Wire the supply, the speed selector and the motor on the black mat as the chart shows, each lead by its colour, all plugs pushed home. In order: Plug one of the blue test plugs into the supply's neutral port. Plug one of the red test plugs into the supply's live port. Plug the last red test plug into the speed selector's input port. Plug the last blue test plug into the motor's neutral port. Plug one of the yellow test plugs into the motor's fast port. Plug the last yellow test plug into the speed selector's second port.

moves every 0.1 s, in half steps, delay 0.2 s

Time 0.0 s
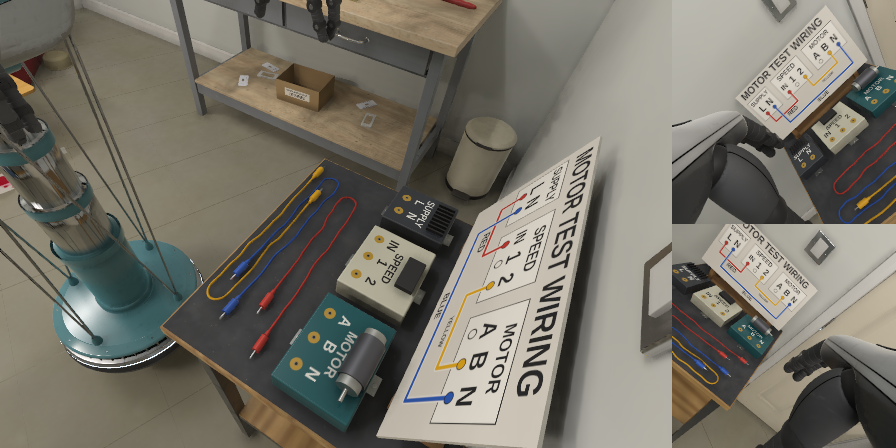C551 R415564334500600500585500448096t515488623i521606624m504606625e348571345 L488563394500600501415500553096t515512623i521394624m504394625e430559449

hold
B503503498
B510511493
B520521485
B530529479
B537536475
B540540472
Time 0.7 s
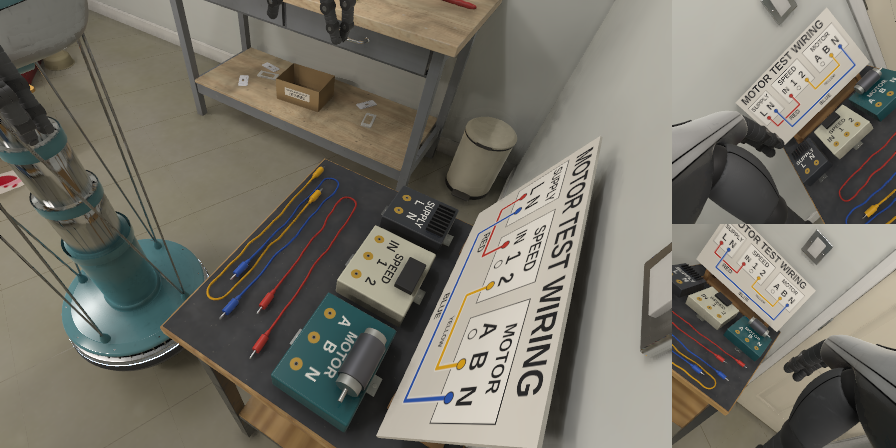C551 R422563334500600500583500444096t515488623i521606624m504606625e357571347 L498562391500600501418500557096t515512623i521394624m504394625e443559448

B541540471
B539537473
B533533477
B526526481
B517517487
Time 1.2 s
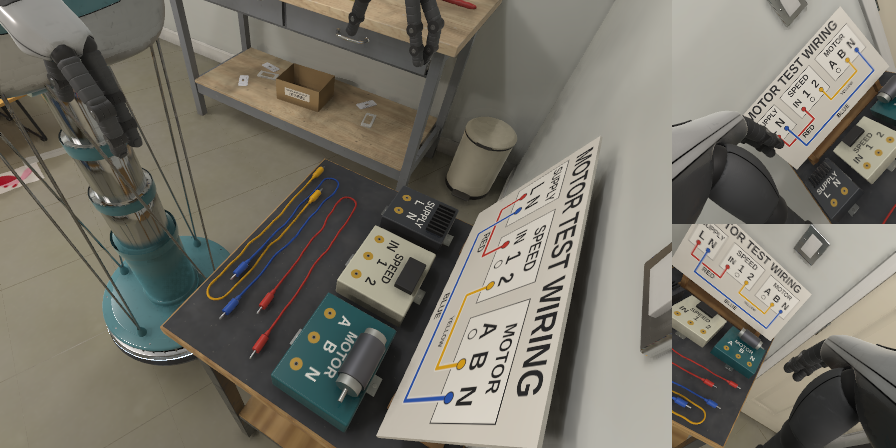C551 R447564331500600500576500435096t515488623i521606624m504606625e380571352 L528563379500600501424499566096t515512623i521394624m504394625e476559443

B507507495
hold
hold
hold
hold
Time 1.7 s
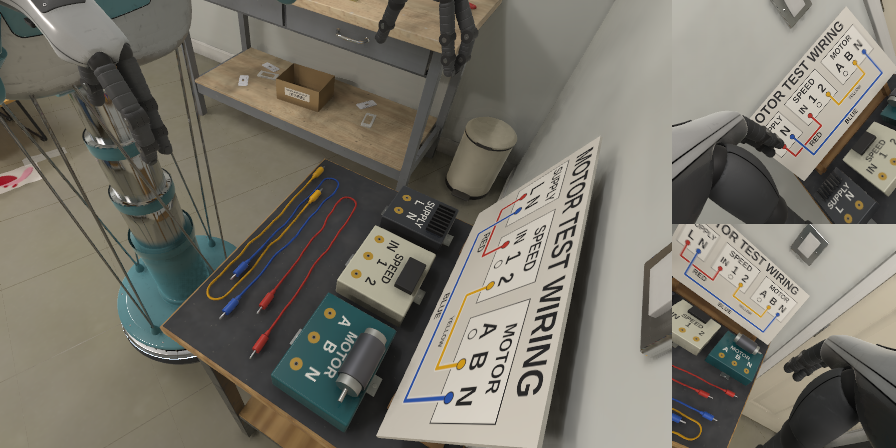C551 R448563331500600500575500434096t515488623i521606624m504606625e385571352 L530562378500600501426500567096t515512623i521394624m504394625e483559441

hold
hold
hold
hold
Li498500500m500512501
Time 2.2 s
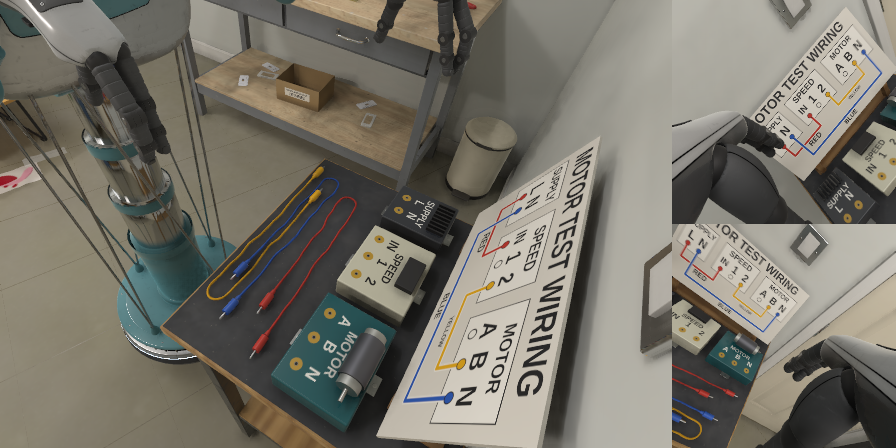C551 R449564331500600500575500434096t515488623i521606624m504606625e385571352 L531563378500600501426500567096t515512623i521394624m504394625e483559441

Li496500500m500543488
Li495500500m501558464
Lm502544455
Li498500500m502520465
Lm501505485
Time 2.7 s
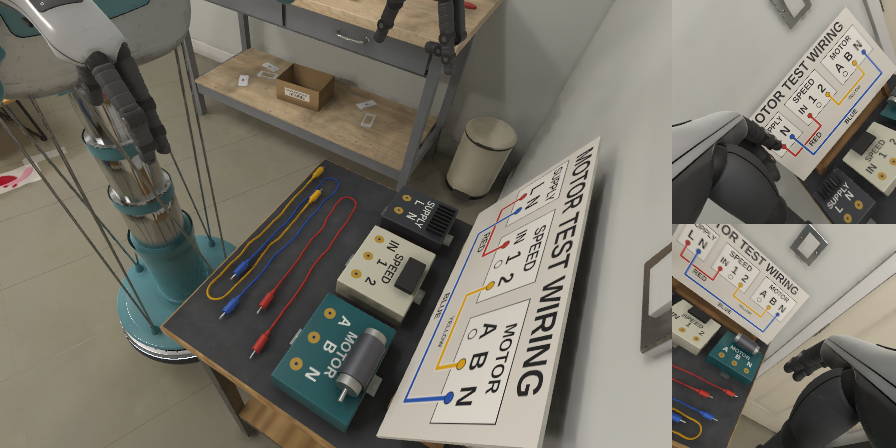C551 R449564331500600500575500434096t515488623i521606624m504606625e385571352 L531563378500600501426500567074t515512623i516395624m505451593e483559441

Lm500502493
Lm500501495
R500502497497496500500 L493506495499500501500t500495501i499505501
R499508493493490498500e477504472 L479516486496498504500t500490501i499511501
R496516484486480497500e453506448 L458530468491496505500t500488501i500512501
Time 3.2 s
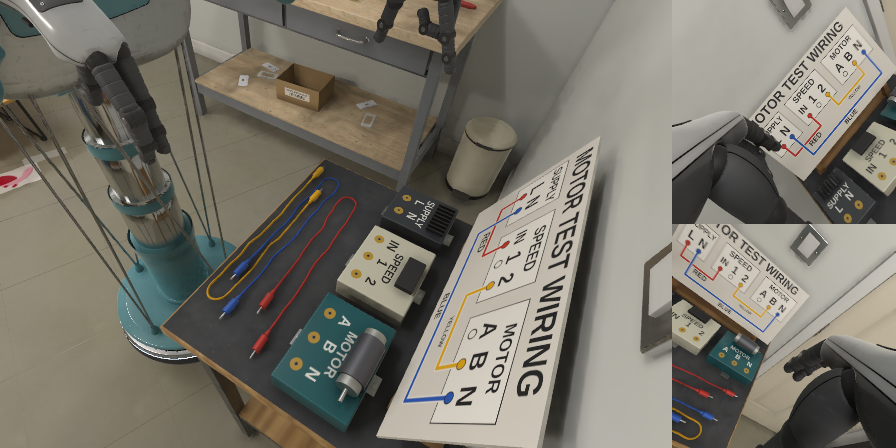C551 R449564330500600499576500435096t515488623i521606624m504606625e385571352 L530563377499600500425499567070t515511623i515396624m506457575e483560441

R496528471479468495500e424504429 L432550446487496509500t500489499i500512495e452532492
R495538462473460492500e401500425 L414562432482494513500t500489494i500513488e454532506
R496546457471454492500 L406568426480494513500t500488487i501513483e465526518
R495550456468452491500 L400572426478494515500t500489484i501511487e465524518
R492552456468450491500 L400574426479494516500t501491488i502510494e465520513
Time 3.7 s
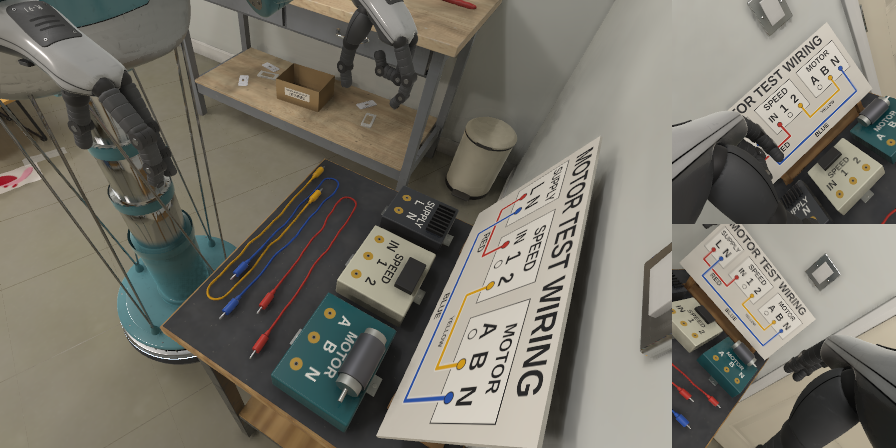C551 R448573321509597477593483467096t515488623i521606624m504606625e365572336 L509578360490598485422501563035t516489616i516421611m506457574e473567442

R491550454468450491500 L401574425479494516500t501489494i501510499e474516507
R492548450466452490500 L407576425478494515500t501490498i501505500e487508504
R494548452466450490500 L411580427477494516500t501489499i500505500e492504497
R494550454468450491500 L411580430478492517500t500500499i500501499e479506486
R494552452469450490500 L411580430479492516500t500500499i501506498m500500498e453514472
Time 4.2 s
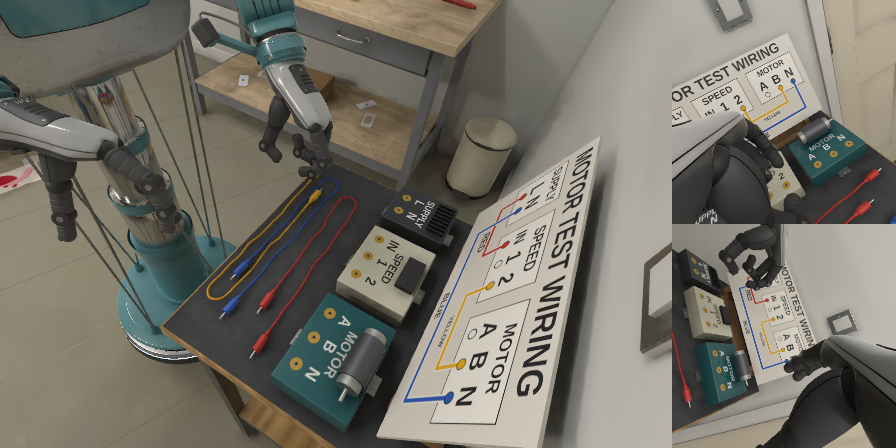C551 R447586308532585458595474518096t515488623i521606624m504606625e340564323 L482599340477591466418501558015t517474607i517432608m506457574e467570443

R494554449468450489500e474420427 L413578428480494513500t500503500i501503500m500499500
R492548450469456490500e493414425 L425564439483496511500t500497500i500502501
R492538459476466495500e511424435 L452540462488496508500t501496500m500500501
R494530470482472495500 L475520482493498504500t501495500
R495526474483474496500 L485514489t500496499i501505498m500500499
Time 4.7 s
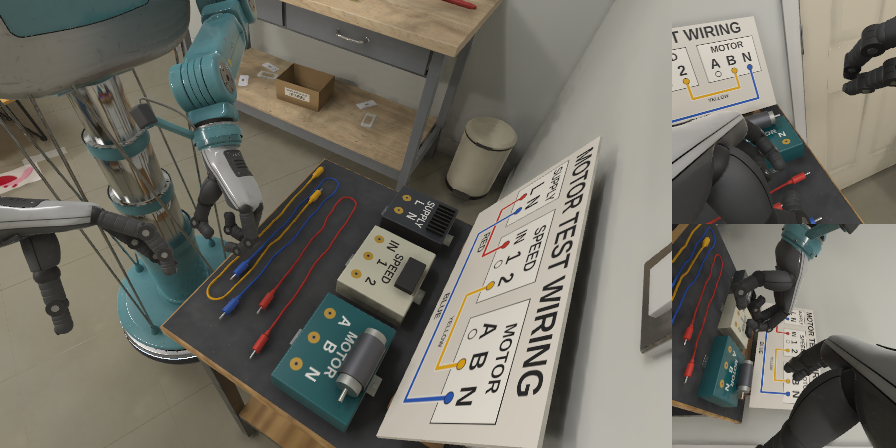C551 R446597297553571454579477557096t515488623i521606624m504606625e335544306 L464614325470583453416500554014t517474606i518435608m506456574e453573434

R496528469482474495500 L489512491499500501500t500499500i500500499m500500501
R493536463479470495500e554450467 L493506495499498501500i500499500m500500501
R493538463475464496500 Lm500500501
R495540464473458495500
R496542460473458495500
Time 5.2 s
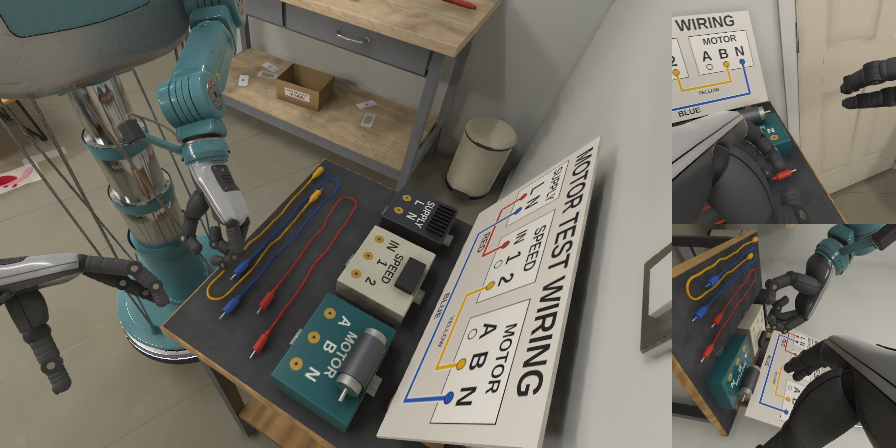C551 R446605288569559458559487580096t515488623i521606624m504606625e347530296 L461616323469581451415500553011t518471606i518435607m506457575e450573433

R497534467478466496500
R497522479485478498500
R498510489492490500500
hold
hold
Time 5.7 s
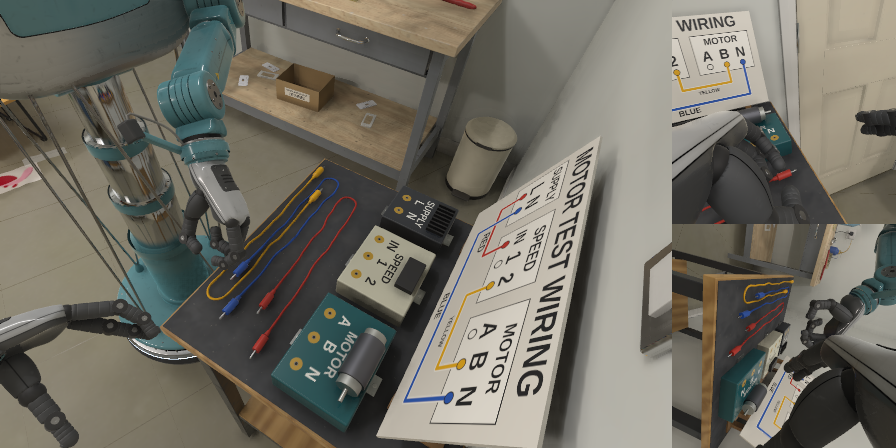C551 R445612281581550469535501594096t515488623i521606624m504606625e358533296 L461616323469581451415500553011t518471606i518435608m506457574e450573433

hold
L501500499
hold
Re496502496 Le504510502
hold
Re490504492 Le503518503
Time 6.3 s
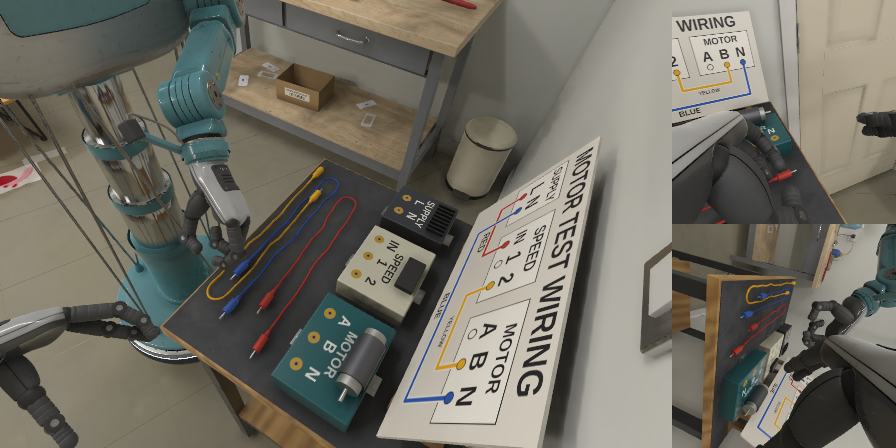C551 R445612281581550469536501593096t515488623i521606624m504606625e358533296 L461616323469581451415500553011t518471606i518435608m506457574e451574433

Re489504491 Le503522503
Re489506491 L501500501e504526502
Re489504491 Le504524502
R500498500e486506491 Le506528500
Re486508491 Le506530500
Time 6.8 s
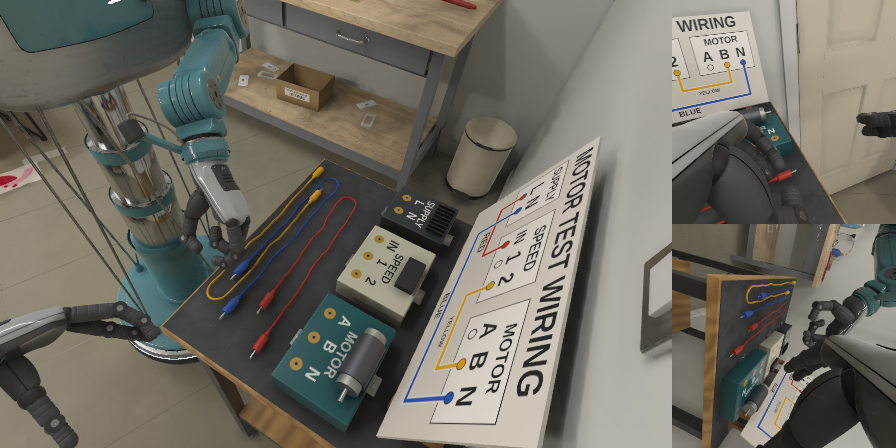C551 R445612281581550468536501593096t515488623i521606624m504606625e355534294 L461616323469581451415500553011t518471606i518435608m506457574e451580433

Re486510491 Le506534497
Re486510491 L500498500e506536497
Re483512491 Le507538496
Re483512491 Le507538493
Re485514492 Le506540492
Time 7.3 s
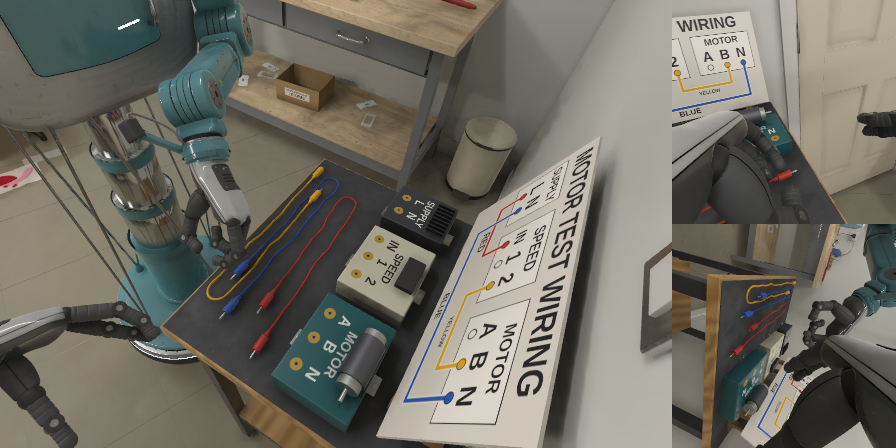C551 R445612281581550468536501593096t515488623i521606624m504606625e351537291 L461616323469581451415500553011t518471606i518435608m506457574e453589433

Re485514492 L499498499e508540490
Re485514492 Le506540489
Re485516495 Le506540489
Re485516495 Le508538488
Re486516497 Le506538486
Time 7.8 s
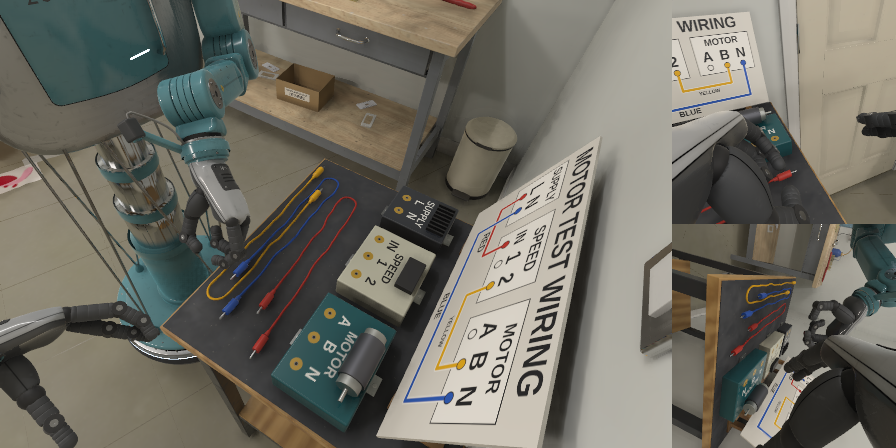C551 R445612281581550468536501593096t515488623i521606624m504606625e347540289 L461616323469581451415500553011t518471606i518435608m506457574e455600430

Re487516495 Le506538486
Re486516497 Le508538485
Re486518497 Le508538482
Re487518498 Le507538480
Re487518498 Le507536480
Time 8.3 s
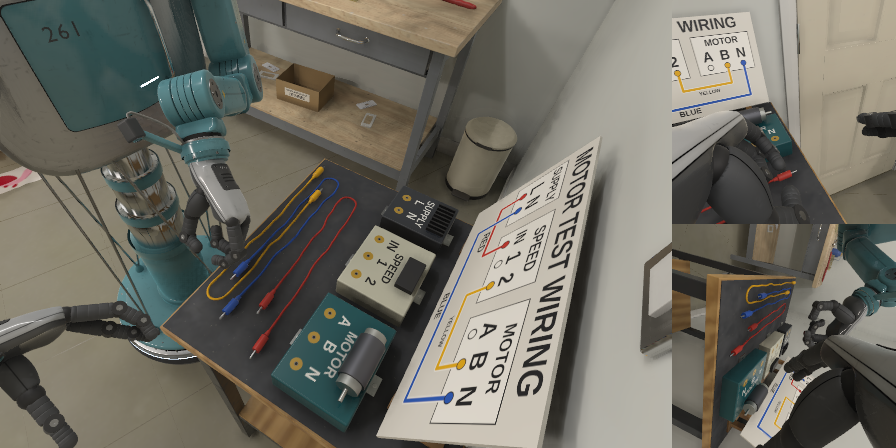C551 R445612281581550468536501593096t515488623i521606624m504606625e343545288 L461616323469581451415500553011t518471606i518435608m506457574e457610426

Re487518498 Le508534479
Re489520499 Le507534478
Re489520499 Le507534478
Re489520499 Le508534476
Re489522499 L500502500e508534473
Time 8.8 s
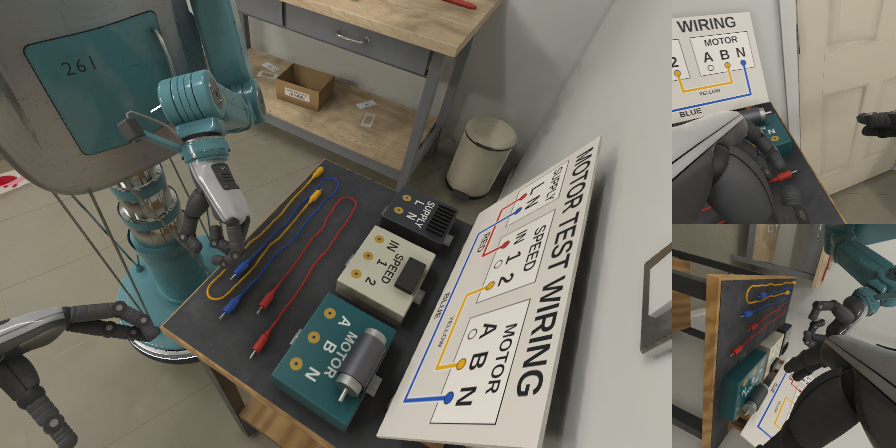C551 R445612281581550468536501593096t515488623i521606624m504606625e340550288 L461616323469581450415500553011t518471606i518435608m506457574e458620420

Re489524499 Le507534472
Re489526499 Le508532471
R500500500e490522501 Le507526475
Re493518501 Le505520479
Re494516500 Le505516485
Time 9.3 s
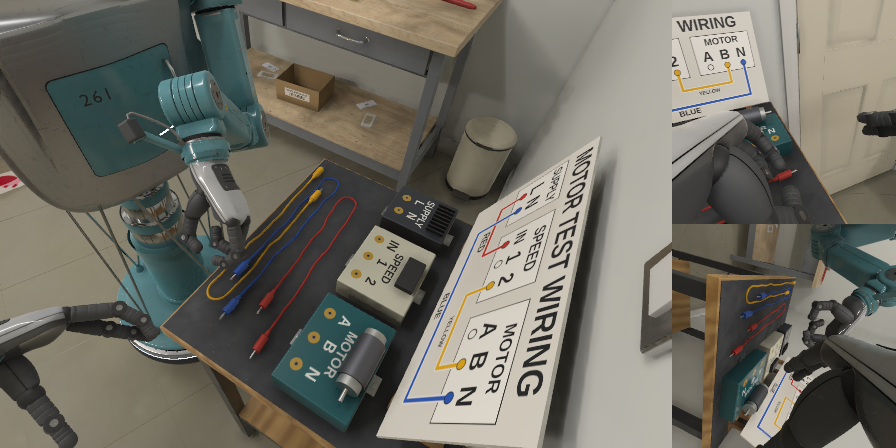C551 R445612281581550468536501593096t515488623i521606624m504606625e336556288 L461616323469581451415500553011t518471606i518435608m506457574e460628413

R500502500e497514500 Le503514486
Re497512500 Le503512489
R500502500 L500502500
R500502500e499508499 Le502508493
L500502500
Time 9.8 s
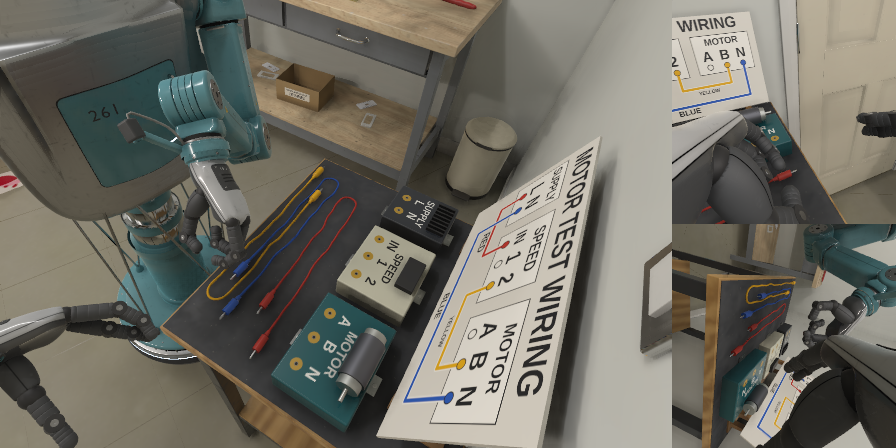C551 R445612281581550469536501593096t515488623i521606624m504606625e335560288 L461616323469581451415500553011t518471606i518435608m506457574e461631409

hold
hold
hold
hold
hold
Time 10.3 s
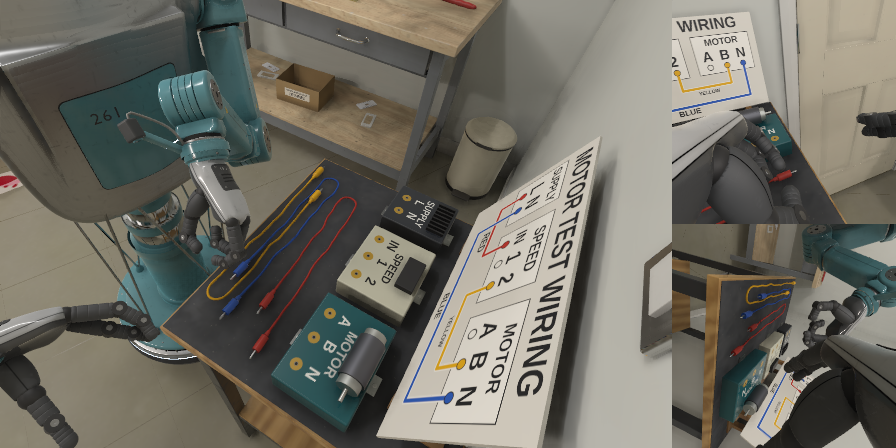C551 R445612281581550469536501593096t515488623i521606624m504606625e335560288 L461616323469581451415500553011t518471606i518435608m506457574e462632409

L503518497e515506513
L507540496e533508527
L513570494e549510547
L516592494e554510559
L514596495e533512554
L510584493499500501500e508516541
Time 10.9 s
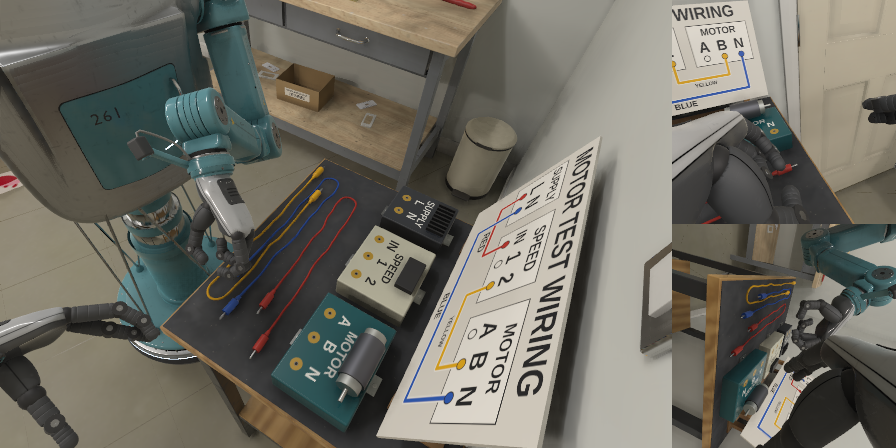C551 R445612281581550469536501593096t515488623i521606624m504606625e335560288 L464630322469581451415500553011t518471606i518435608m506457574e471634417

L507558496
L506532500
L501514501
L500504500
hold
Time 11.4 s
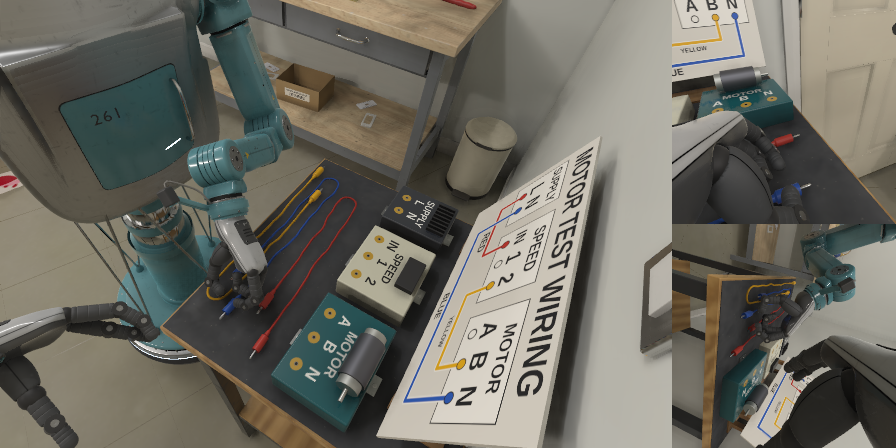C551 R445612281581550469536501593096t515488623i521606624m504606625e335560288 L465643321469581450415500553011t518471606i518435608m506457574e471636424

hold
L501508499
L501518499
L500526500
L500528500
L500524500
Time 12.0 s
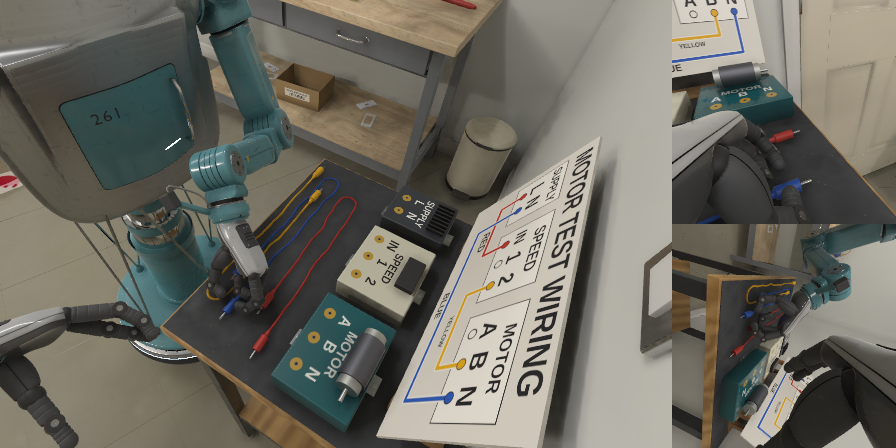C551 R445612281581550469536501593096t515488623i521606624m504606625e335560288 L466647321469581450415500553011t518471606i518435608m506457574e471637425

L497514500
L499510501
hold
hold
hold
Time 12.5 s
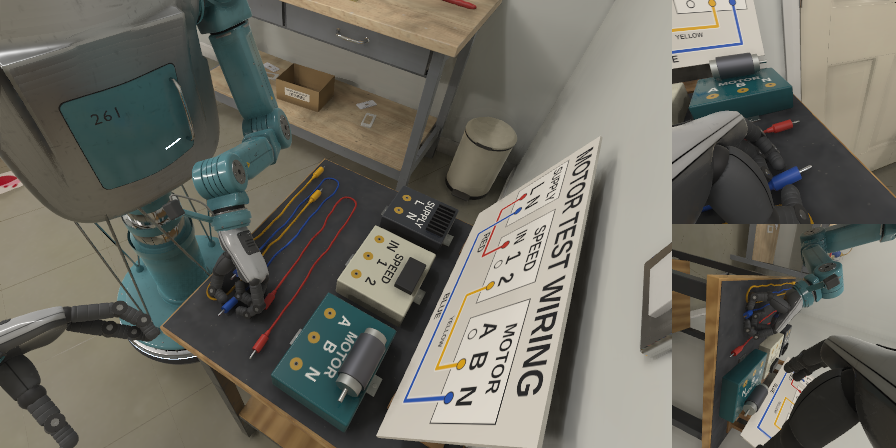C551 R445612281581550469536501593096t515488623i521606624m504606625e335560288 L466649321469581450415500553011t518471606i518435607m506457574e470637426

Lt499495500i500505500
hold
hold
Lt500501500i501505500
Li501505500
